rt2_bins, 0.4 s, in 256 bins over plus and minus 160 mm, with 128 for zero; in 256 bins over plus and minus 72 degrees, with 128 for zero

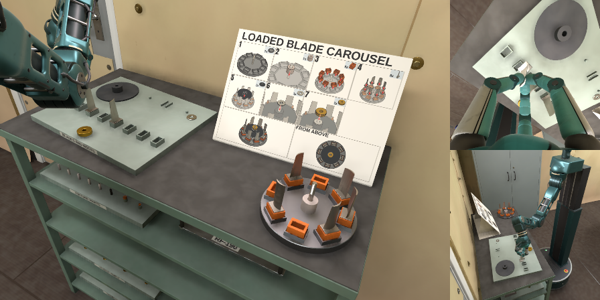R 551 245 123, 11 1 -99, 10 -99 0, 1, tips 0 -11 153, 7 4 151, -7 4 151. Base. Camera -165 -396 523, 77 22 -59, 30 -95 4

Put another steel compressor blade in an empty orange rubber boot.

0 152 91 129 112 94 168 214 128 130 126 125 126 125 131 126 125 128 128 128
